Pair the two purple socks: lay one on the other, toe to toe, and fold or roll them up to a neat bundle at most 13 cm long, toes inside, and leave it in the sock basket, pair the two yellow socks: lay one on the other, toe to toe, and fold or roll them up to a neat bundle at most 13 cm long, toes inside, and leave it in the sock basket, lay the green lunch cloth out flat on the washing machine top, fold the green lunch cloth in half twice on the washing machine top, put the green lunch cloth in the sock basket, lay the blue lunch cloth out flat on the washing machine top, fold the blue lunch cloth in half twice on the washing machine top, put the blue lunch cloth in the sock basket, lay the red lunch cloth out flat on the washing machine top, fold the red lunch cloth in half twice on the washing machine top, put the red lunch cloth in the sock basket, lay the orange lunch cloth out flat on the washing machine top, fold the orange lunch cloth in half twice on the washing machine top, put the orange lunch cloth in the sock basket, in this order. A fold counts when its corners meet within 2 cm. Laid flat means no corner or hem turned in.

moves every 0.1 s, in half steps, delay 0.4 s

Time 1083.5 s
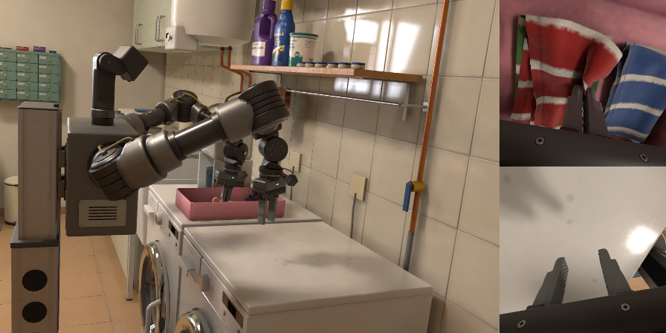C511 R521603593500600500443500418041e510517534 L486625709489599496407488466004e439534727

hold
hold
L500498500500500498500
L502494500
L502488500502500496500
L504484500502500494500
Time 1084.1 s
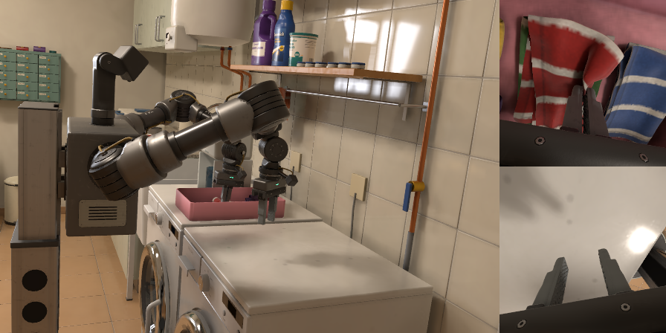C511 R521603593500600500443500418041e510517534 L486625709490599497407490465004e438534728

L506480502502500492500
L508478504502500492500
L508476504504500492500e488480500
L508474502504500492500e488478498
L506472502
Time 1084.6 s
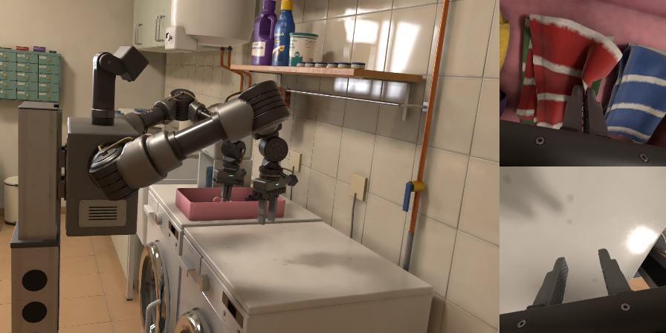C511 R521604593500600500443500418041e510517534 L487623709494600498406493465004e436532729

L506474502500500496500
L508474502500500498500
L508476504
L508472502
L508472502
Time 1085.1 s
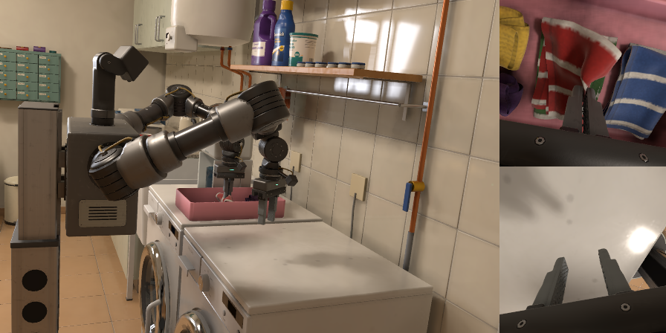C511 R521604593500600500443500418041e510517534 L489616709499600500406499465004e434528728

L510470502
L510472504500498500500
L510470504
L510470504500498500500
L510470504
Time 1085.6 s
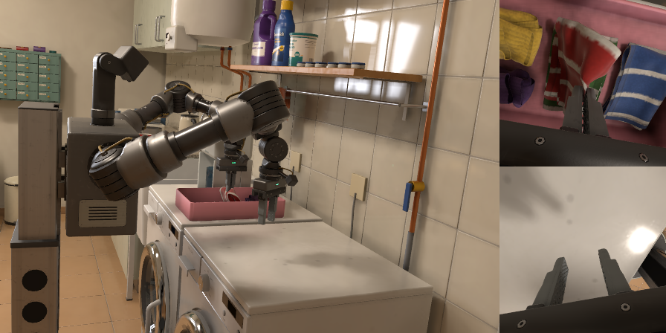C511 R521604593500600500443500418041e510517534 L491610710500600500406500465004e434524726

L508470504500498500500e502474482
L508470502500496500500e500468478
L506470502e500470480
L506468500500492500500
L504468500500486500500
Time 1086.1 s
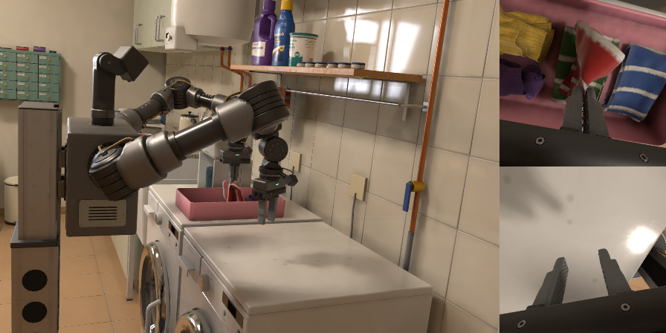C511 R521604593500600500443500418041e510517534 L494603711500600500407500464004e434521724

L504466498500476500500
L504468498500472500500e500480484
L502478498500480500500
hold
hold
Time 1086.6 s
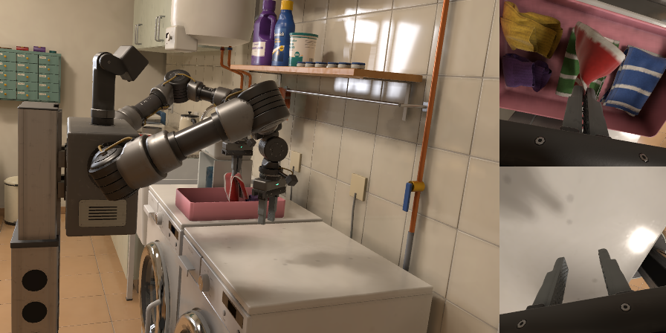C511 R521603593500600500443500418041e510517534 L495595711500600500409500458004e434515720

hold
hold
hold
L502488498500484500500
L504478496500468500500e502480482
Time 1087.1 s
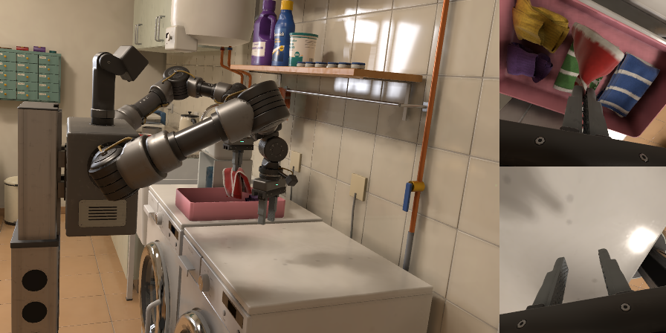C511 R521604593500600500443500418041e510517534 L496591711500600500416500446004e434512718

L506476494500460500500e502478480
L504480496502462500500
L504488496500464500500
L504494498500466500500
L504496500500466500500e502496494
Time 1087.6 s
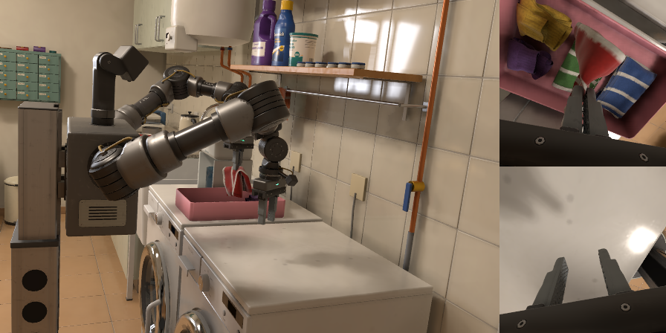C511 R521603593500600500443500418041e510517534 L496588711500600500424500435004e434509715

L502496498500464500500e500490490
L502494498500462500500
L502496496500460500500
L504496498500460500500
L504498498500460500500e504496494
